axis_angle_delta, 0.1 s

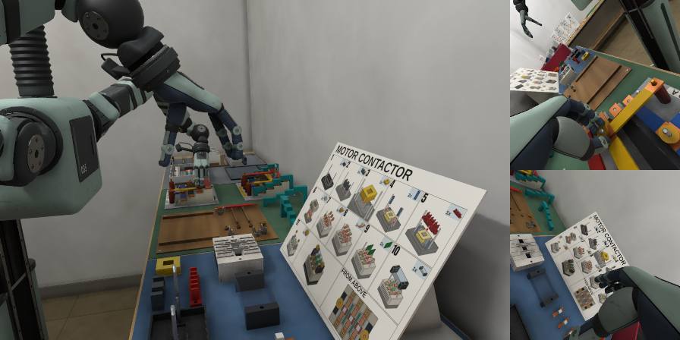R 369 -294 304, -1 0 -100, 95 30 -1, 81, tips 13 -10 103, 18 89 104, 3 90 105, -11 90 102. L 360 443 63, -5 -5 -100, -4 100 -5, 11, tips 12 -28 104, 20 -53 105, 4 -51 105, -9 -37 47. Base. Camera 367 -780 394, 16 96 -23, 98 -17 -4

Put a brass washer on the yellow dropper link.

right position: 0.0 0.0 0.0; rotation: 0.48 -0.87 -0.08 0.1
left position: 0.0 0.0 -0.6; gripper: 0.0; thumb: 0.1 -1.3 -0.4; index: -0.1 0.8 -0.3; middle: 0.0 0.4 -0.2; ring: 0.0 0.0 0.0
base: 0.0 0.0 0.0
